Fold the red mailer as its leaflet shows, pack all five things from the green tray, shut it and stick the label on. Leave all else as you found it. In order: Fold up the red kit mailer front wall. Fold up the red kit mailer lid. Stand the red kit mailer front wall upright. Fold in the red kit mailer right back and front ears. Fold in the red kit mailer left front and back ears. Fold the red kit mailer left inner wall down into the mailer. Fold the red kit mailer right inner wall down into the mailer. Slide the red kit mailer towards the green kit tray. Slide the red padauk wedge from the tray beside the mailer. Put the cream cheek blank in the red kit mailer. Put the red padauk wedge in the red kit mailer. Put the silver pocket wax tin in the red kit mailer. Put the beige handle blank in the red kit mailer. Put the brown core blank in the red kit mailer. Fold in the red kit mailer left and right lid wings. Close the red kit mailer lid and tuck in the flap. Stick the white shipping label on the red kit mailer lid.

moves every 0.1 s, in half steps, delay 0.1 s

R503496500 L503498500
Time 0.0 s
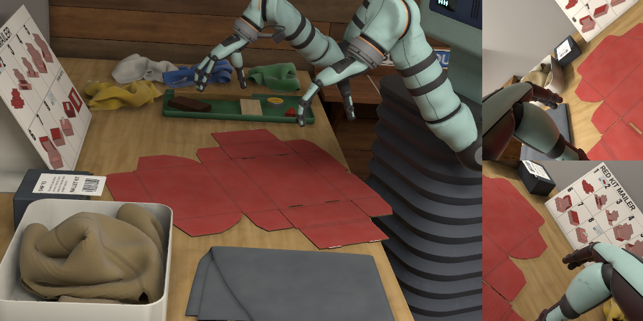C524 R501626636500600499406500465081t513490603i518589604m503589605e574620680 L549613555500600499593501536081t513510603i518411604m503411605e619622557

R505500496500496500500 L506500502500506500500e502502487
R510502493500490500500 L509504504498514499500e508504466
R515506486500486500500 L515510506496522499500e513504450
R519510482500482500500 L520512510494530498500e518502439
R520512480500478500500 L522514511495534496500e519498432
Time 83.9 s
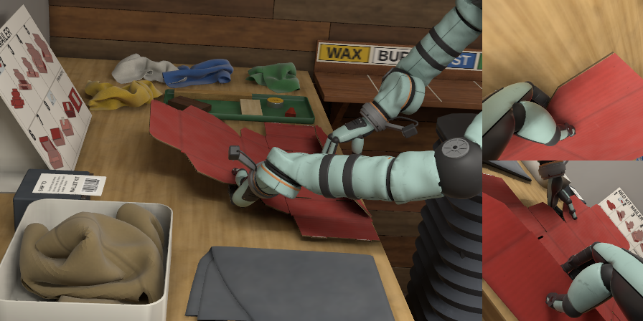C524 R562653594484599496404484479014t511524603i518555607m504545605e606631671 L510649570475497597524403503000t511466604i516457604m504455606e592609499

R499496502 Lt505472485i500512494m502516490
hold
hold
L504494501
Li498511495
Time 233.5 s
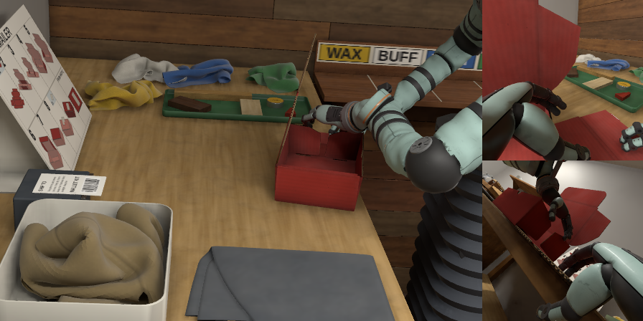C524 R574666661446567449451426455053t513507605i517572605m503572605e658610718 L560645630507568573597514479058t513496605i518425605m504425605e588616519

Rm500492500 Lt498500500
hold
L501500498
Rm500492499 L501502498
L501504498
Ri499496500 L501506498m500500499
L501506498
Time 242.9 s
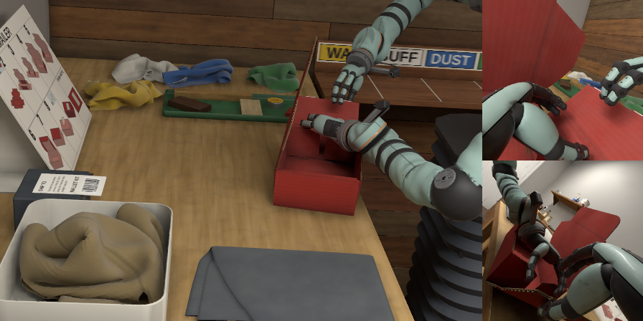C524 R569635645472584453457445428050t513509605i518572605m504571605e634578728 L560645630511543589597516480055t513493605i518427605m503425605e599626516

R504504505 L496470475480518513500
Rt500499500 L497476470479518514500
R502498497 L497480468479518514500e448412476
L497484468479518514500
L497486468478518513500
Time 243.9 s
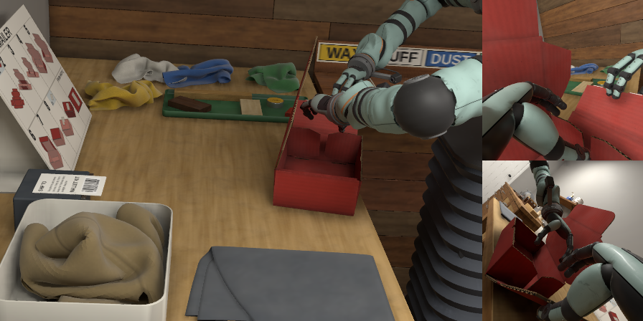C524 R569637647470582452455443431052t512507604i518572605m504571605e638582728 L558637616520574564581524447058t513496605i518426605m503426605e577587506

hold
hold
hold
L500500490495504504500t500497500i500504500m500505501
L498504483490508507500
L498506476486512509500t500497500i500504500m500505500
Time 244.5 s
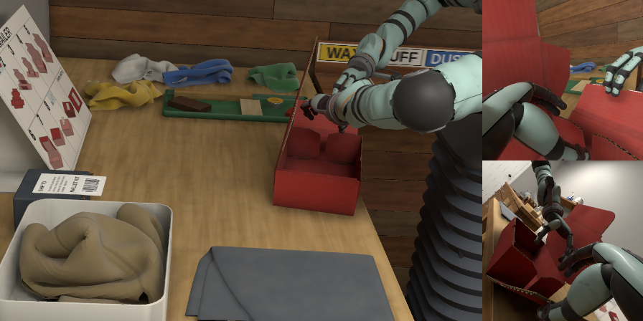C524 R569637647470582452455443431052t512507604i518572605m504571605e638582728 L558637615520576562579525444057t513496605i518427606m503427605e576584506

L497508470483514512500t500497500i500504500m500505500
L497508468480516513500t500497500i500505500m500505500
L497508468480516513500t500497500i500505500m500505500
L497510468480516513500t500497500i500505500m500505500
L495512466480516513500t500496500i500505500m500505500
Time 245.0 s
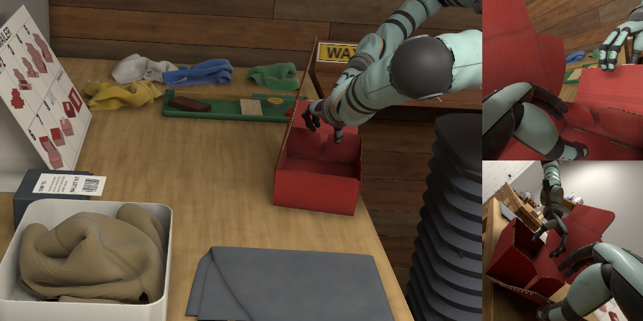C524 R569637647470582452455443431052t512507604i518572605m504571605e638582728 L556640607519587547568523430044t513491605i518434606m503435605e574572506

L496512465482514511500t500496500i500506500m500505500
L498512466482514511500t500496500i500506500m500506500
L499518464482516511500t500495500i500506500m500506500
L498522463482514511500t500495500i500506500m500506500
L498526466484512511500t499495500i500506500m500506500
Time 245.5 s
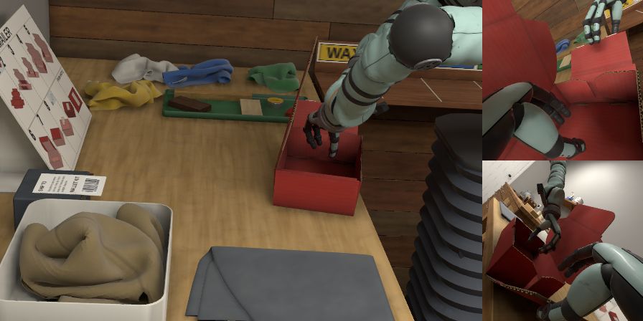C524 R569637647470582452455443431052t512507604i518572605m504571605e638582728 L555645597514595529555517418030t513486605i518442606m503443606e572562509

L500528467488510509500t499494500i500506500m500506500
L498530466490508507500t500494500i500506500m500506500
L498530469491508506500t500493500i500506500m500506500
L500522477492506504500t500494500i500506500m500506500
L502514484t500493499i500507499m500506499
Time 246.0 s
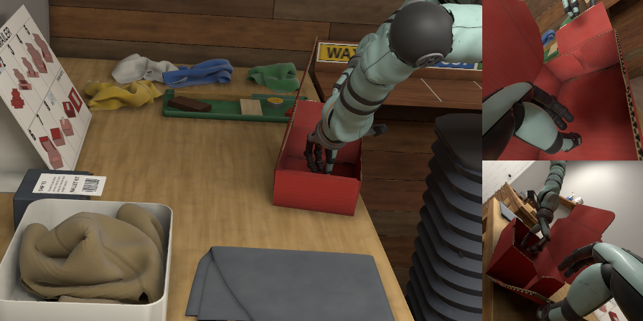C524 R569637647470582452455443431052t512507604i518572605m504571605e638582728 L553654587508598517546511412013t513477605i518451606m503452606e572562509

L502508491499502502500t500493499
L501506496t500494500
L501506498t500496500i500501500m500501500
L500506500t500496500
L500508500t500495500
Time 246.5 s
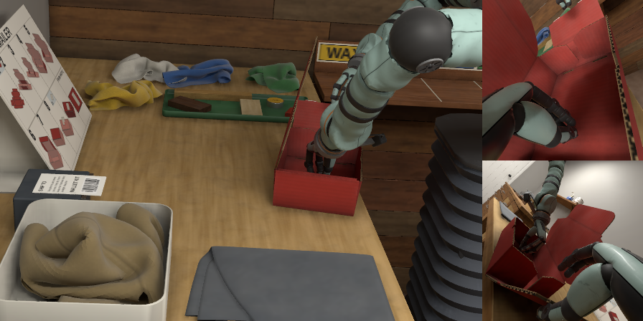C524 R569637647470582452455443431052t512507604i518572605m504571605e638582728 L553657585507599515544510411000t513469605i518458605m503458605e572564509

L501510498t500495499i500503499m500501500
L501508498t501486495i499510496m501504498
L501508498t503476488i498517492m501508495
L503508500t504472484i497520489m501509494
L504508498i497519490
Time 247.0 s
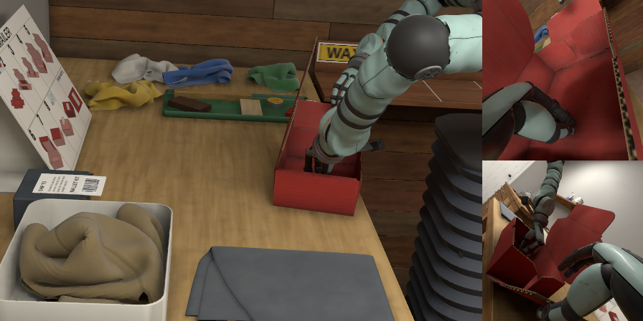C524 R569637647470582452455443431052t512507604i518572605m504571605e638582728 L553660586507599515544510411000t512463604i518459605m504460604e572566509

L504510495m501508496
L504510495
Lt506477487
Lm502507497
Lt505478487i498515491
Lt505480489i498514492m502506498
Lt506478487i498516491m502506498
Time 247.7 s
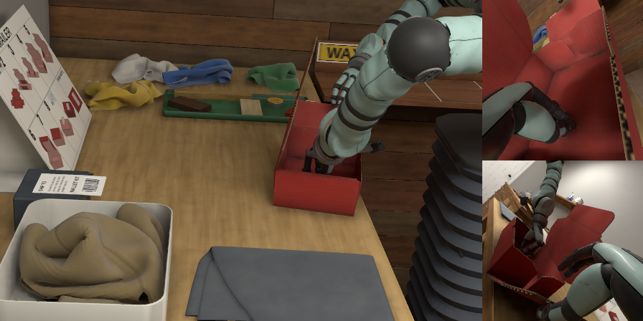C524 R569637647470582452455443431052t512507604i518572605m504571605e638582728 L553661586506599514543510411000t511459602i518462604m502461602e572567509

R495494494501502498500
R487490490 Lm500507497
R477486488504500498500 Lt503477487
R470484487504498498500
R470484487504496498500
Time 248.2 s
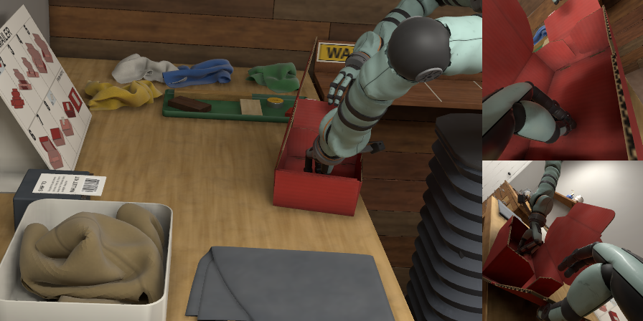C524 R567636646470583453454444431052t512507604i518572605m504571605e634581728 L553661585506599514544510411000t512459602i518462604m504461602e572567509

R471484488505496496500
R470484490505496496500
R468486489505496496500
R468486489506498499500
R470486490506498499500
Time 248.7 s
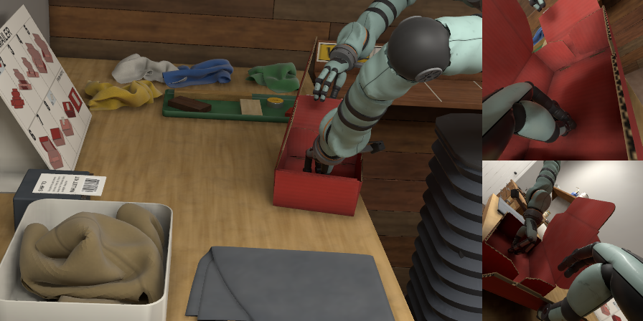C524 R558633643475586455455449427052t513507605i518572605m504571605e622574726 L553661586506599514544510411000t511459602i517462604m503461602e572567509

R471486488505496496500
R471484486505496496500
R473484482507498498500t501501500
R478484479508500496500
R484486481508500496500t500502500
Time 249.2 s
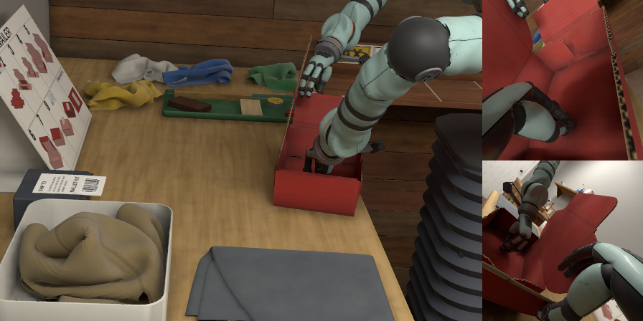C524 R550630640478588459456453423053t513506605i518572605m504571605e611567722 L553661586506599514544510411000t511459602i517462604m503461602e572567509

R491490486
hold
hold
hold
R498496489502500497500
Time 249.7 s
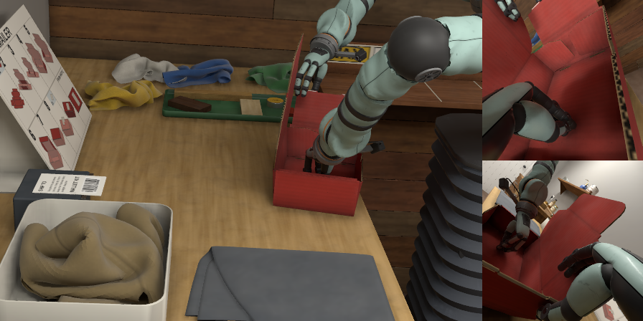C524 R547628638479590462455457422053t513506605i518572605m504571605e607563719 L553661586506599514544510411000t511459602i517462604m503461602e572567509

R497494480505500496500m499501501
R496494475507500498500t499503500
R494494471508500496500
R494494468508500496500
R495494466508500496500
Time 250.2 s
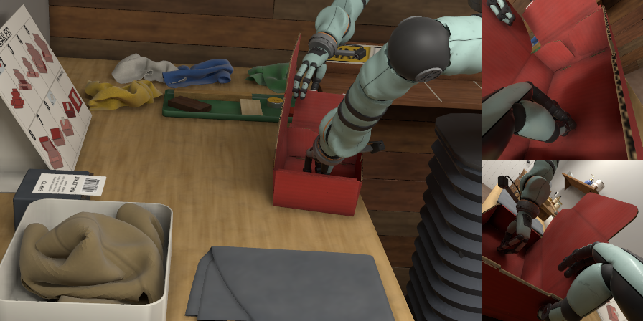C524 R546627632482593467454462420052t512507604i518572605m503572606e601559715 L553661586506599514544510411000t511459602i517462604m503461602e572567509

R495496466509500494500m500500499
R496498469509500494500
R494498471508500496500t501501500
R494500471507500498500
R496502472504500498500
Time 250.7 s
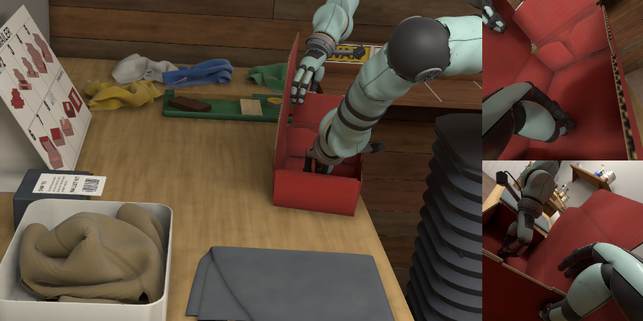C524 R545627625486595474453470417051t512508604i518572605m503572605e592551707 L553661586506599514544510411000t511459602i517462604m503461602e572567509

R496502472504500498500t501501500
R498502476504500498500
R499500484
R499498492
Rt501500500m501500500
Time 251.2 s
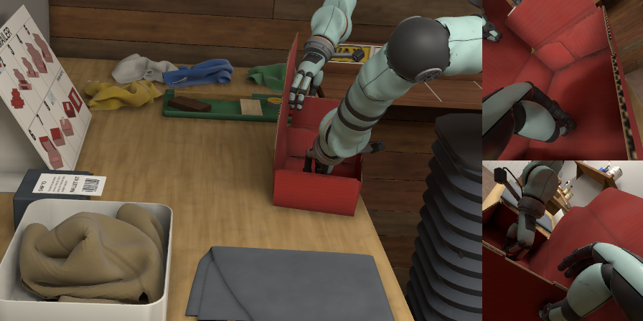C524 R544628620488596476452473416052t512508604i518572605m503572605e587549701 L553661586506599514544510411000t511459602i517462604m503461602e572567509

hold
hold
R502500491t501501500
R502502487500498500500
R505504484501496498500m499500500
R506506482501494498500t502501500
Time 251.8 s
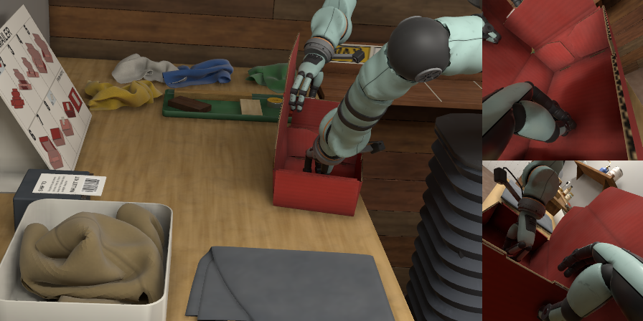C524 R544629618488596476453473416052t512507604i518572605m504572605e586550700 L553661586506599514544510411000t511459602i517462604m503461602e572567509

R509506482503492500500
R513508482503492500500
R516508485501492498500t504502501
R516508485501492498500
R518508486501492498500
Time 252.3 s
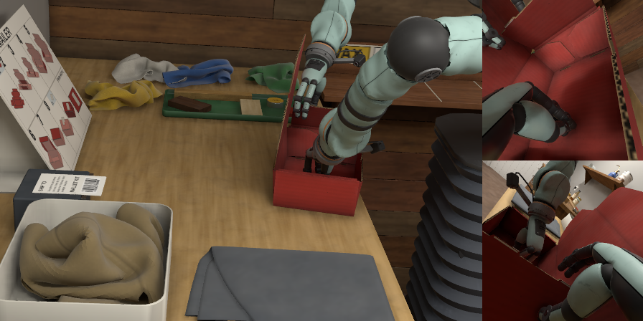C524 R546631614490597478459475412053t511506604i518572605m503572605e583550696 L553661586506599514544510411000t511459602i517462604m503461602e572567509

R518508486500492500500t505503500
R520508487500492500500t505504500
R518506489501492498500
R518508489501492498500t505503500
R517510488500490500500
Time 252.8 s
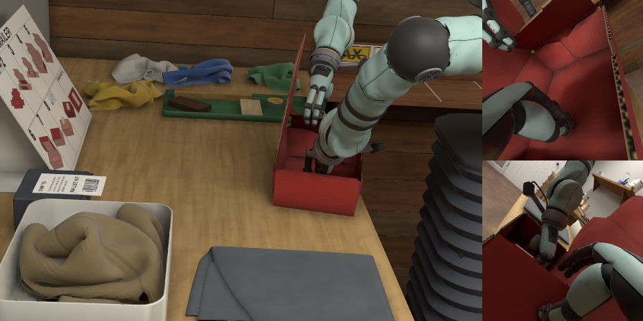C524 R551633612493597478466477409052t512507604i518572605m503572605e582551694 L553661586506599514544510411000t511459602i517462604m503461602e572567509

R517510488500490500500
R518510489503492500500
R518512489503492500500
R517512490501492498500
R513508492500494500500
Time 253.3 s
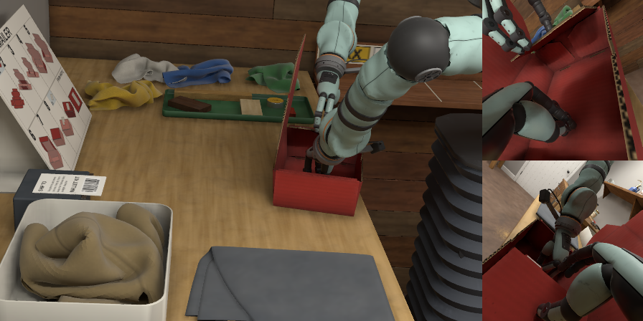C524 R555636609495598479474479406051t514508604i518572605m503572605e580552692 L553661586506599514544510411000t511459602i517462604m503461602e572567509

R509506494500496500500t502501500
Rt501501501
hold
hold
Rt500499500
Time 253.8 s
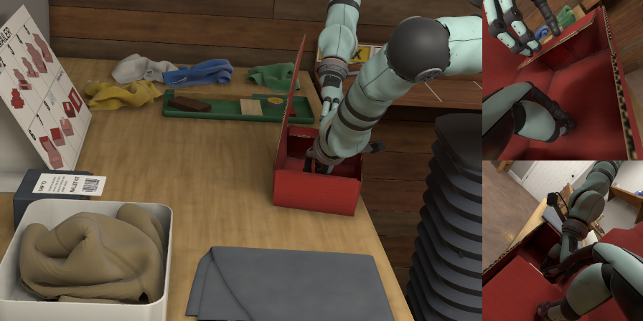C524 R557637608496598480477479405051t514509605i518572605m503572605e579552691 L553661586506599514544510411000t511459602i517462604m503461602e572567509

Ri499494500m500494500
Ri500491501m500491502
Ri501493502m500493503
Ri501493501m500492502
Ri500491500m500490500
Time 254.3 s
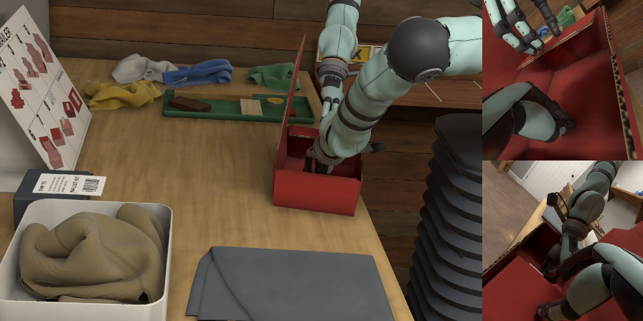C524 R557637608496598479477479405044t514508605i518564606m503565607e579552691 L553661586506599514544510411000t511459602i517462604m503461602e572567509

Ri499490499m500488498
Ri499490499m500488498
Ri499491499
Ri500494499m500496499
hold
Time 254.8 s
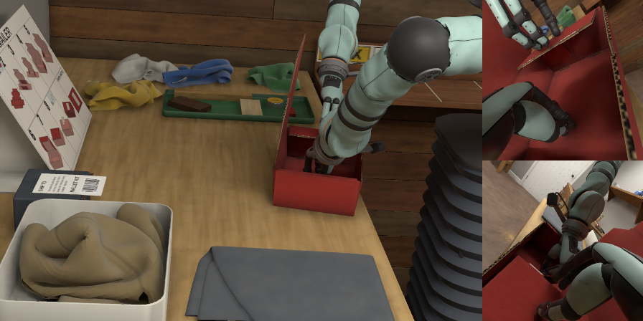C524 R557637608496598479477479405029t514508605i518551606m503549606e579552691 L553661586506599514544510411000t511459602i517462604m503461602e572567509

hold
R503500502504500498500
R505500506508498499500
R507500508511498498500
R507500510515498496500
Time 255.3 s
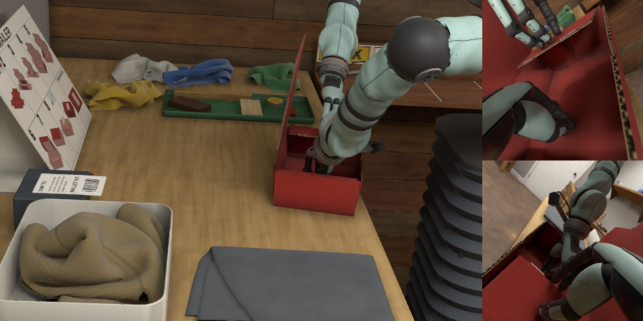C524 R557637609496598482477482404026t514509605i518548605m503548605e579550689 L553661586506599514544510411000t511459602i517462604m503461602e572567509

R506500509518498496500t501499500
R505500506519500494500
R503502502521500496500m501501500
R501504498521500496500i499499500m501502501
R501504496521500496500m501503501
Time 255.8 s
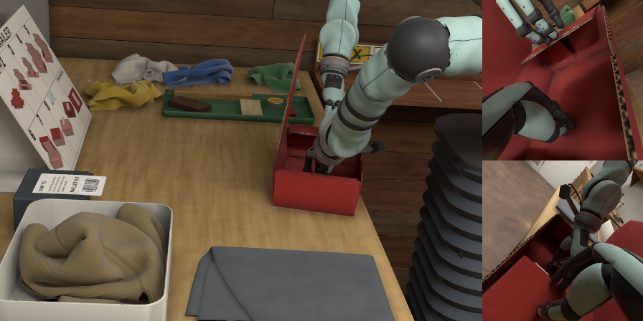C524 R559638612501600498478499402027t514508605i518548605m503547605e577539678 L553661586506599514544510411000t511459602i517462604m503461602e572567509

R501504496521498496500i499498500
R501504496517500498500i500498500m499502501
R500502497510500500500i501497499m498502501
R500500500506500499500m498501501
R500500500503500500500i501498499m498500502
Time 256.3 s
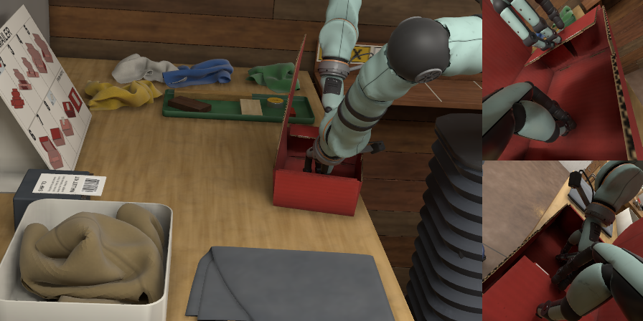C524 R559639611503599514478514403027t514508605i517547606m503548605e576531662 L553661586506599515544510411000t511459602i517462604m503461602e572567509

Ri501498498
Rm500501501
R502500501t499501500i500501500m502502501
Rt497489500i499502501m503503500
Rt496486499m503503499
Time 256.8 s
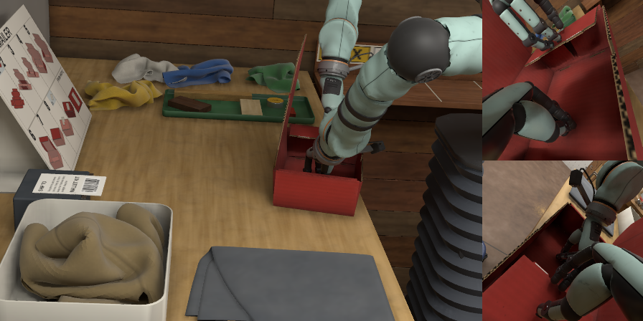C524 R558639611503599515478515404026t514508605i519546604m503547606e576531660 L553661586506599515544510411000t511459602i517462604m503461602e572567509

Rt497482497m502503498
Rt497483495i500501501m500502499
Rt498484494m499500500
Rt498486493m498498501
Ri500502501
